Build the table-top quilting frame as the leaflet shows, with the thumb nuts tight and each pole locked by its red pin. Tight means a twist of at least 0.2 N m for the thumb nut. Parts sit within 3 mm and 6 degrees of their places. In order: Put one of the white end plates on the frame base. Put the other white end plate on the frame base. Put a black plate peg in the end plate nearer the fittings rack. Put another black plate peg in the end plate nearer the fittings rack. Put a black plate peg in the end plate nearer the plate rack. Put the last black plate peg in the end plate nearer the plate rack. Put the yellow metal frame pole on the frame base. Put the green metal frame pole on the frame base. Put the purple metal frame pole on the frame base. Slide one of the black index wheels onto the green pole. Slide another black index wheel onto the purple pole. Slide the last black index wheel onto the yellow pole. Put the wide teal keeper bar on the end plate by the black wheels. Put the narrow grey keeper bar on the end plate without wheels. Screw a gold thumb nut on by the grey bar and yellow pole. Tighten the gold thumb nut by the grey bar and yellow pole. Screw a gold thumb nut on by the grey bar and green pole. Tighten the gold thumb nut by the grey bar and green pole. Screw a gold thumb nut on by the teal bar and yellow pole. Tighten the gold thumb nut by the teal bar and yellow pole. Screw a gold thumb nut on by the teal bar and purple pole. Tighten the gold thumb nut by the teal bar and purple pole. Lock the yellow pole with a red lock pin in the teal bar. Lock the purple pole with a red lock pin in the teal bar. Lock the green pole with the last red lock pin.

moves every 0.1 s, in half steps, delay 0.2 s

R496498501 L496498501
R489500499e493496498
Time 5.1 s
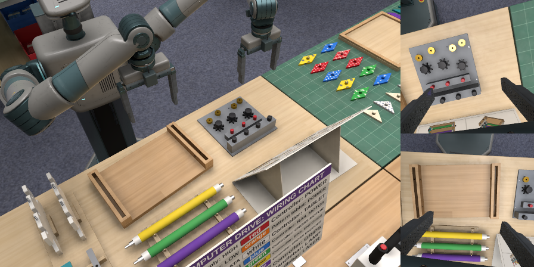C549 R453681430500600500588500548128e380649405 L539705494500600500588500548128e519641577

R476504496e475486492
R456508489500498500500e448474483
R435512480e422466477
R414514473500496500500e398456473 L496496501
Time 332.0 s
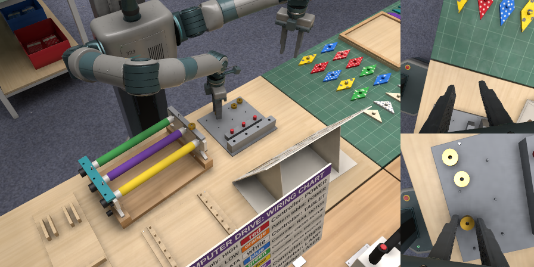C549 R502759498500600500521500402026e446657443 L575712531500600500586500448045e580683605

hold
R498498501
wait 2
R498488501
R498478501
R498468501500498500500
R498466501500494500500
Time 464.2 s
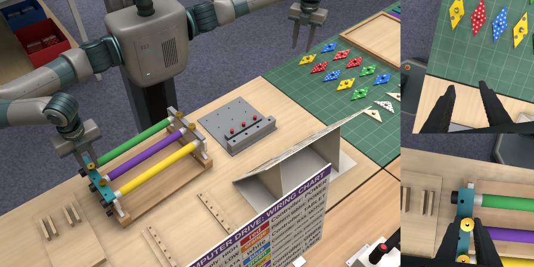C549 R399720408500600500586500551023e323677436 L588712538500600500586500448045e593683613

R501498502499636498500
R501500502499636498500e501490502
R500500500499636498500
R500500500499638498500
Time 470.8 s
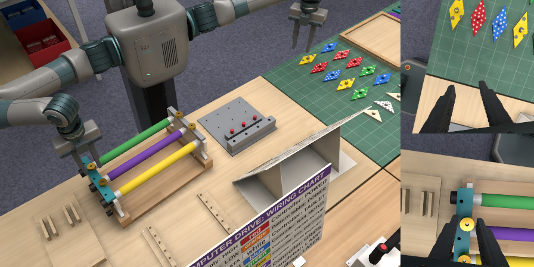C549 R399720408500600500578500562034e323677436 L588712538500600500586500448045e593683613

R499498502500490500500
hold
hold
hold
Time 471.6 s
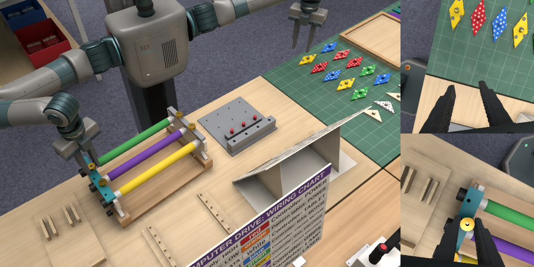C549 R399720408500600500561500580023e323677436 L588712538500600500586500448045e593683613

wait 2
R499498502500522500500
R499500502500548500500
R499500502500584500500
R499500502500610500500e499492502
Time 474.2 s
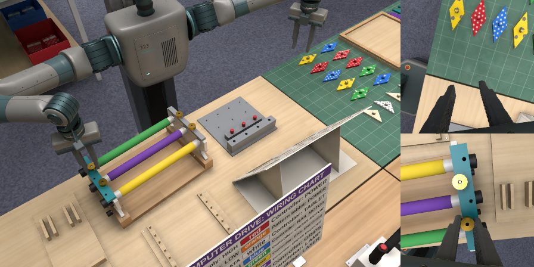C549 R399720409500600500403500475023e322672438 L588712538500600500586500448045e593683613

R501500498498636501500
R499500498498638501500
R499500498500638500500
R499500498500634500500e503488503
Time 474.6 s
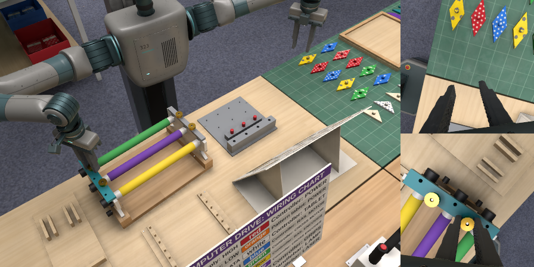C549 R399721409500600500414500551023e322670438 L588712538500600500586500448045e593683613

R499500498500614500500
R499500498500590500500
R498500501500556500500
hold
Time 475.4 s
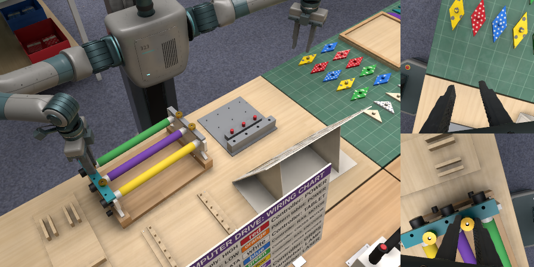C549 R399721408501600500487500599023e321669439 L588712538500600500586500448045e593683613

R498500501500500500511
hold
hold
hold
hold
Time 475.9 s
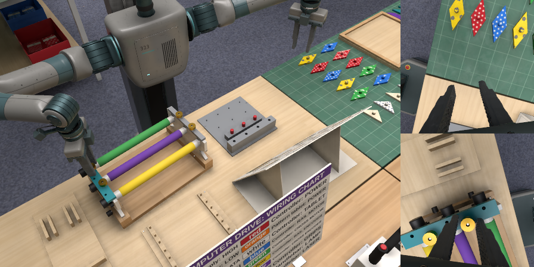C549 R399721408501600500487500599034e321669439 L588712538500600500586500448045e593683613

R499498502498478501500
R498498501498452501500
R499498502500418500500
R499498502500392500500e503502495
R499500502500374500500
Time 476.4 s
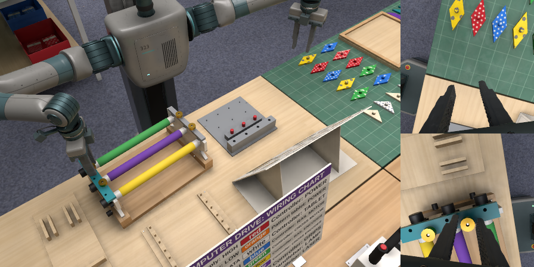C549 R399721408500600500472501596034e321669439 L588712538500600500586500448045e593683613

R501498502500366500500
R499500502500364500500
R498500501500364500500e503506497
R498500501500364500500
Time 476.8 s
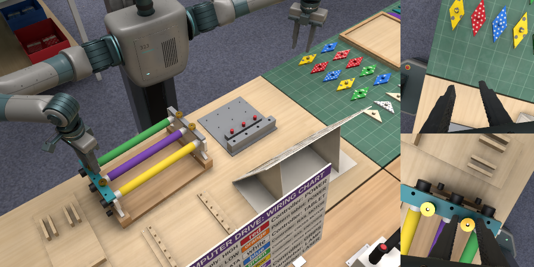C549 R399721408500600500416500554034e322670439 L588712538500600500586500448045e593683613

R498498501500364500500
R499496502500364500500
R499498502500364500500e501506498
R498498501499364498500
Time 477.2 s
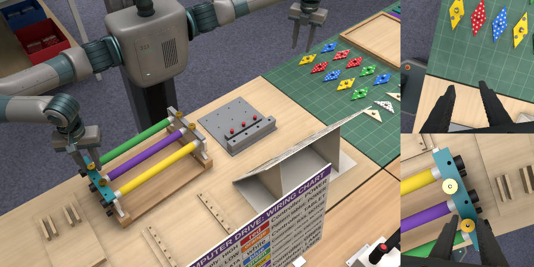C549 R399721408500600500402500479034e322671438 L588712538500600500586500448045e593683613

R498500501499364498500
R498498501500364500500
R499500502500362500500e501504496
R499498502500362500500
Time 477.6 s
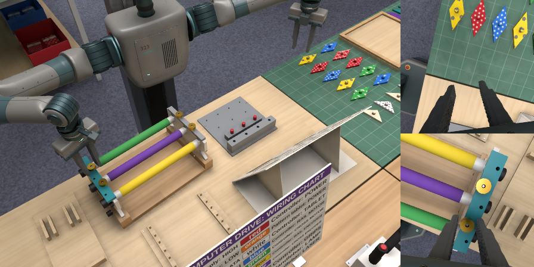C549 R399721408500600500445500416034e322673438 L588712538500600500586500448045e593683613

R499498502500364500500
R498498501500364500500
R498500501500364500500e501506498
R498498501500364500500
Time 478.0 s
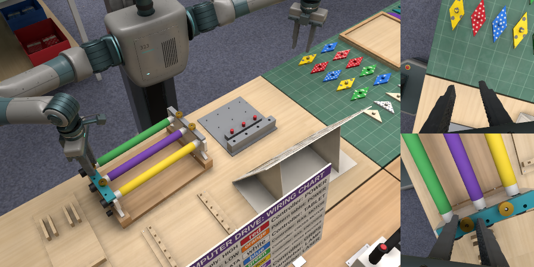C549 R399721408500600500521500402034e322674437 L588712538500600500586500448045e593683613

R499498502500364500500
R499498502500364500500
R499498502500364500500e503506497
R498498501500364500500
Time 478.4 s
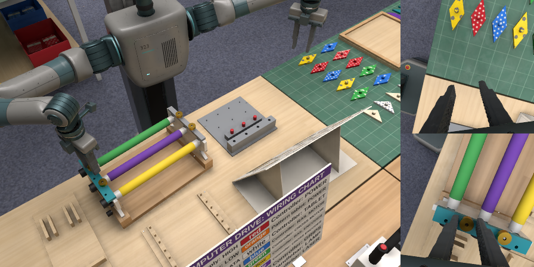C549 R399720408500600500584500445034e322675437 L588712538500600500586500448045e593683613

R498498501500362500500
R501498502500362500500e503504497
R499500502500366500500
R499498502500386500500
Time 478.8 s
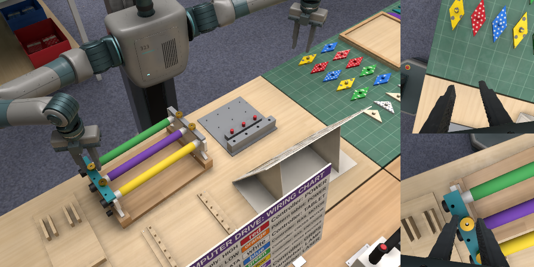C549 R399720408500600500598500521034e323676436 L588712538500600500586500448045e593683613

R499498502500410500500
R499498502500444500500
hold
hold
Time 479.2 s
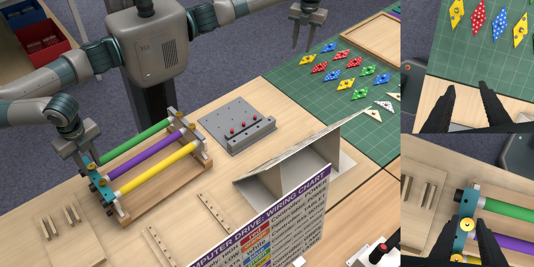C549 R399720408500600500567500575034e323677436 L588712538500600500586500448045e593684613

hold
hold
R499500502500500500466
hold
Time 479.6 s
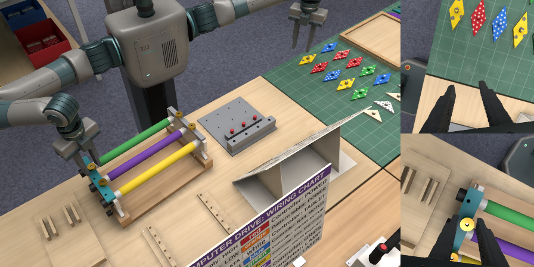C549 R399720408500600500561500579034e323678436 L588712538500600500586500448045e593684613

hold
hold
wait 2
R498500501500522500500
R498500501500548500500e500492500
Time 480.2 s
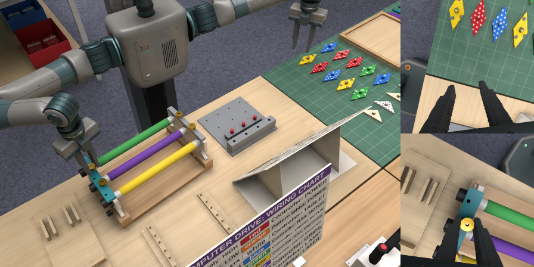C549 R399720408500600500561500579023e323678436 L588712538500600500586500448045e593684613

R500500500500582500500
R501500502500610500500
R501500502500626500500
R499500502500634500500e501492502
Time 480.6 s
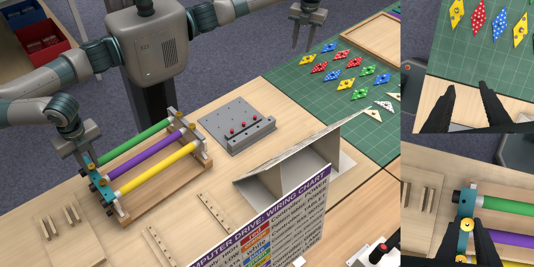C549 R399720408500600500582500558023e323677436 L588712538500600500586500448045e593683613

R499500502500636500500
R501500502500636500500
R500500500500636500500
R500500500499636498500e501490502
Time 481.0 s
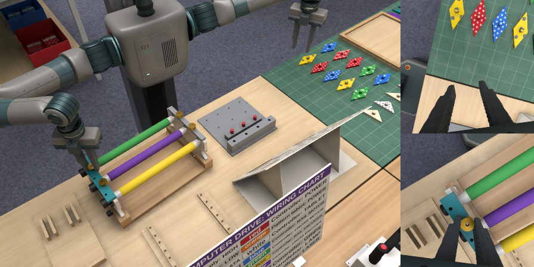C549 R399720408500600500599500485023e322676436 L588712538500600500586500448045e593683613

R500500500499636498500
R500500500499638498500
R500500500499638498500
R500500500499638498500e501490502
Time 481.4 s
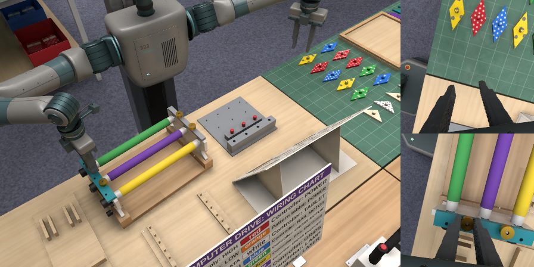C549 R399721408500600500560500420023e322675437 L588712538500600500585500448045e593683613

R500500500499636498500
R502500499500636500500
R501500498502636499500
R501500498501636498500e502490501
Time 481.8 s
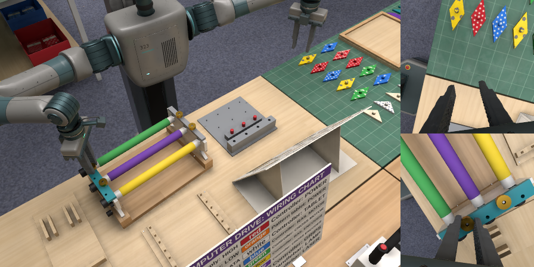C549 R399721408500600500486499401023e322673437 L588712538500600500586500448045e593683613

R501500498499636498500
R501500498498638499500
R499500498498638501500
R499500498498638501500e501490504
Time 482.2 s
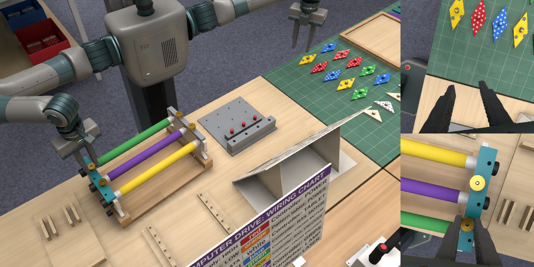C549 R399721408500600500420500440023e322672438 L588712538500600500585500448045e593683613

R499500498498636501500
R499500498500636500500
R499502498500636500500
R499502498500636500500e501488502
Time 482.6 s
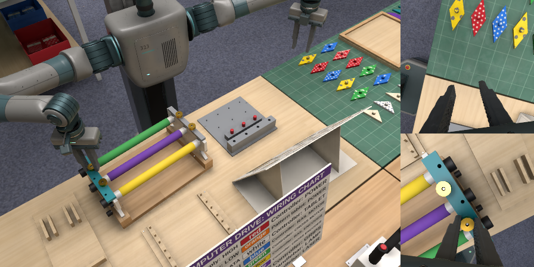C549 R399721408500600500401500514023e322671438 L588712538500600500586500448045e593683613

R499502498500636500500
R499502498498634501500
R500500500500616500500
R498500501500590500500
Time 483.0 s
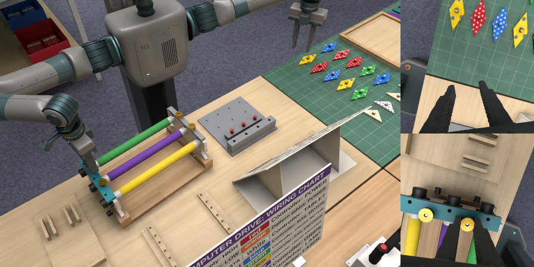C549 R399721408501600500440500580023e321670439 L588712538500600500586500448045e593683613

R498500501500556500500
hold
hold
hold
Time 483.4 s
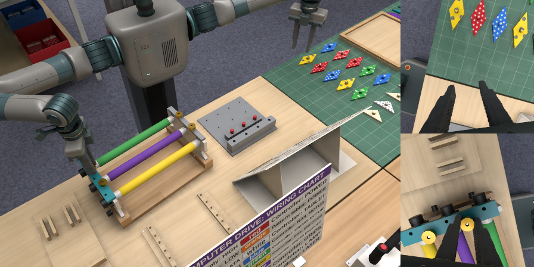C549 R399721408501600500485500599023e321669439 L588712538500600500586500448045e593683613

hold
R498500501500500500514
R498500501500500500511
hold
hold
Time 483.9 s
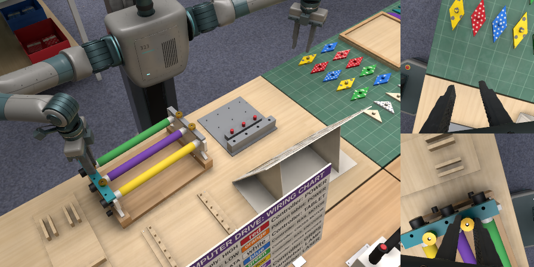C549 R399721408501600500487500599025e321669439 L588712538500600500586500448045e593683613

hold
hold
R498498501500478500500e504494499
R498498501500454500500
R498498501500418500500
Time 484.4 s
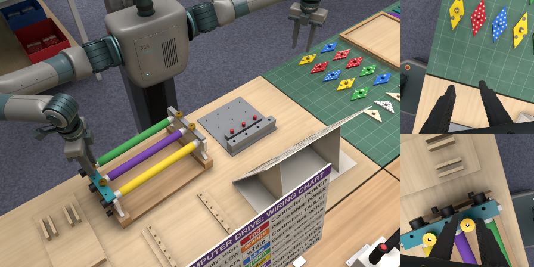C549 R399721408500600500486500599034e321669439 L588712538500600500586500448045e593683613

R499500502498392501500
R499498502498374501500e503504495
R499498502498366501500
R499498502500364500500
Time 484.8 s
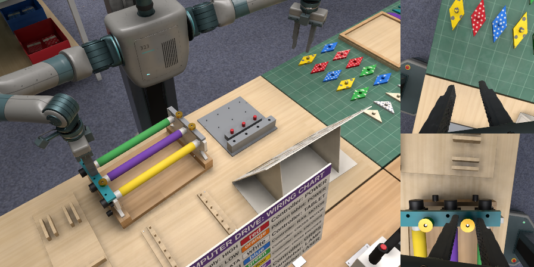C549 R399721408500600500443500582034e321670439 L588712538500600500586500448045e593683613

R499500502500364500500
R498500501500364500500e503506497
R498498501500364500500
R501498502500364500500
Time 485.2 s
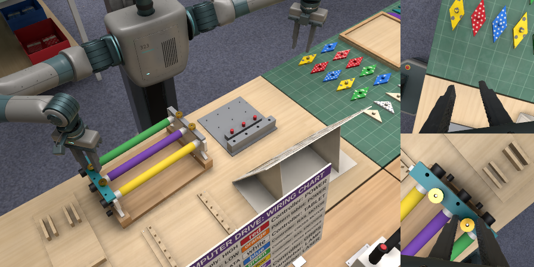C549 R399721408500600500402500518034e322671438 L588712538500600500586500448045e593683613

R501498502500364500500
R501498502500362500500e503506497
R498500501500362500500
R498498501500364500500
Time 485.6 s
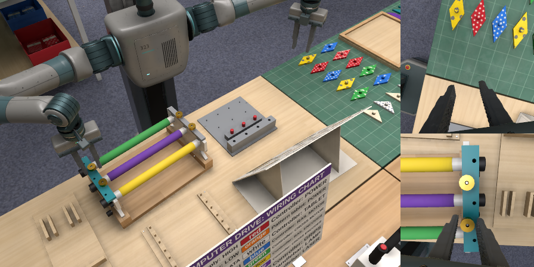C549 R399721408500600500417500444034e322672438 L588712538500600500586500448045e593683613

R499498502500364500500e501504496
R499498502500364500500
R499500502500364500500
R499500502500364500500
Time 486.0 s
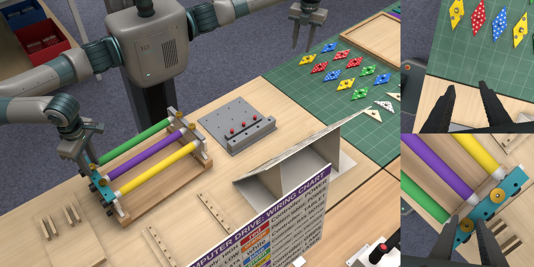C549 R399721408500600500482500402034e322673437 L588712538500600500586500448045e593683613

R498500501500364500500e503506497
R498498501500364500500
R499500502500364500500
R499500502500362500500
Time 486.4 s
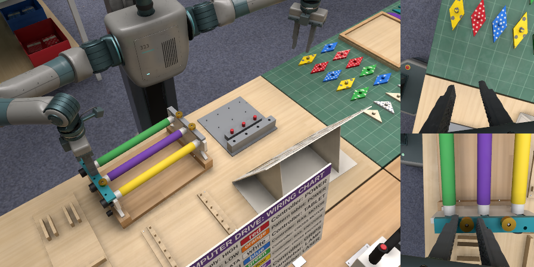C549 R399721408500600500557500417034e322675437 L588712538500600500586500448045e593683613

R499498502500362500500e503504497
R498498501500364500500
R498498501500364500500
R499498502500364500500
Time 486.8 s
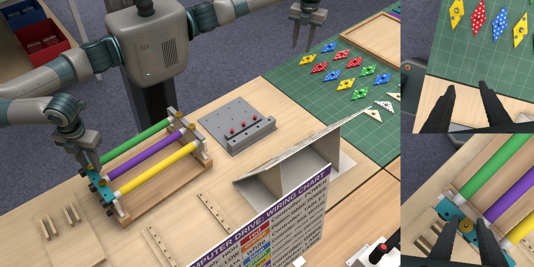C549 R399721408500600500598500482034e322676437 L588712538500600500586500448045e593683613

R499498502500366500500e503504495
R499498502500386500500
R498498501500410500500
R498500501498444501500
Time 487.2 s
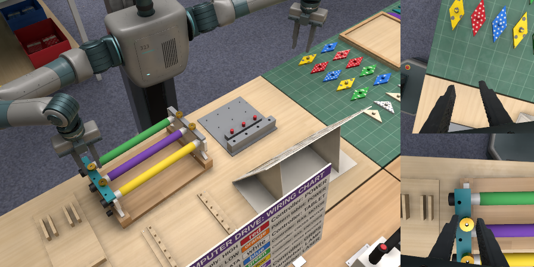C549 R399721408500600500583500556034e322677436 L588712538500600500586500448045e593683613

hold
hold
R499498502500498500500
hold
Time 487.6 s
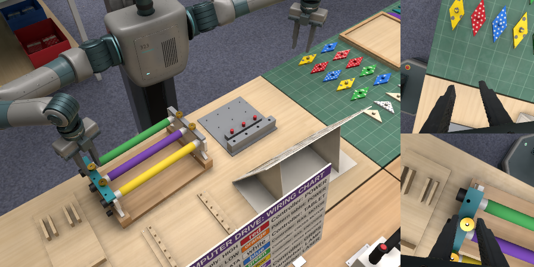C549 R399721408500600500561500579034e323678436 L588712538500600500586500448045e593683613

hold
R498498501500500500466
hold
hold
hold
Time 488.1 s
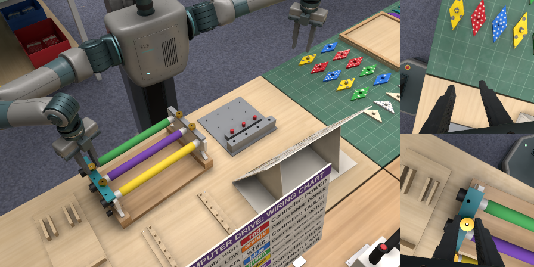C549 R399721408500600500561500579023e323678436 L588712538500600500586500448045e593683613

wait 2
R501498502500522500500
R501498502500548500500
R501500502500584500500e502492501
R501500502500612500500
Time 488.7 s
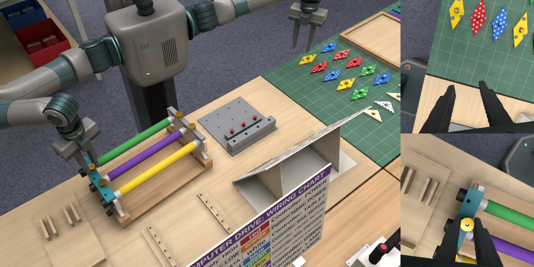C549 R399721408500600500563500578023e323678436 L588712538500600500586500448045e593683613

R500500500500630500500
R500500500500636500500
R501500502499638498500e501490502
R501500502499638498500
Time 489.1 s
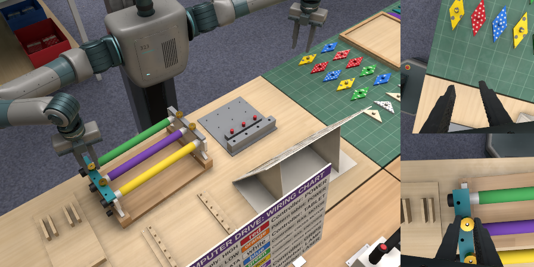C549 R399721408500600500595501532023e323677436 L588712538500600500586500448045e593683613

R501500502499638498500
R500500500499638498500
R500500500499640498500e499492502
R500498500499640498500
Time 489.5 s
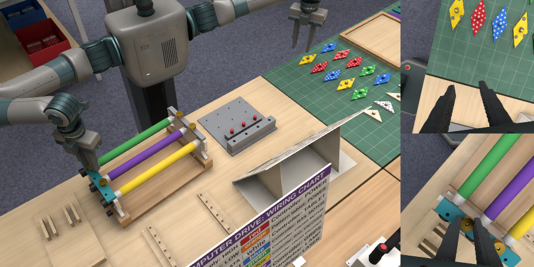C549 R399721408499600500590500455023e323675437 L588712538500600500585500448045e593683613

R500498500499640498500
R500498500499640498500e499490502
R500498500499640498500
R502498499499640498500
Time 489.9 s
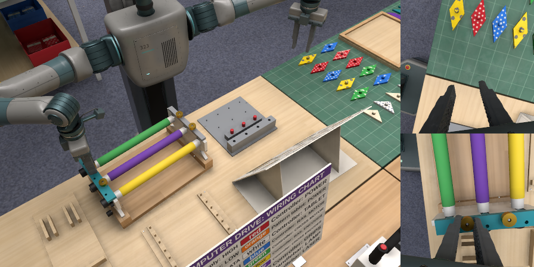C549 R399721408500600500530500405023e322674437 L588712538500600500586500448045e593683613

R501498498500638500500
R501498498500638500500e503490503
R501498498500640500500
R501498498498640501500
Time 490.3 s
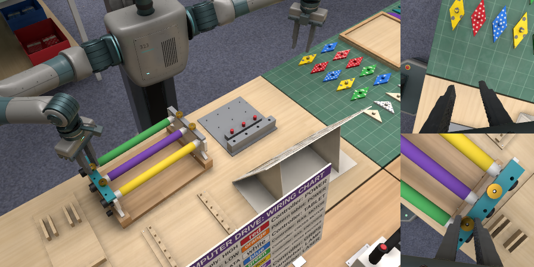C549 R399721408500600500453500412023e322673437 L588712538500600500586500448045e593682613

R501498498498640501500
R501498498498640501500e501488502
R501498498498640501500
R499498498498636501500
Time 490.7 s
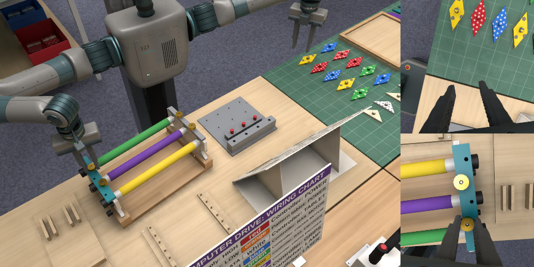C549 R399721408500600501404500472023e322672438 L588712538500600500585500448045e593683613

R500498500498618501500
R500498500498594501500e501490502
R500498500498560501500
hold
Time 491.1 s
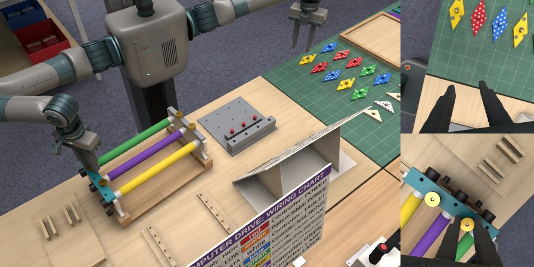C549 R399721408500600501411500546023e322671438 L588712538500600500586500448045e593683613

hold
hold
hold
R499498498498502501515
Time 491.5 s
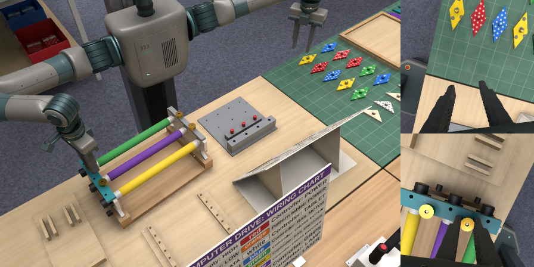C549 R399721408500600500426500567023e322670439 L588712538500600500586500448045e593683613

R499498498498500501512
R500498500
R499498502500500500500
hold
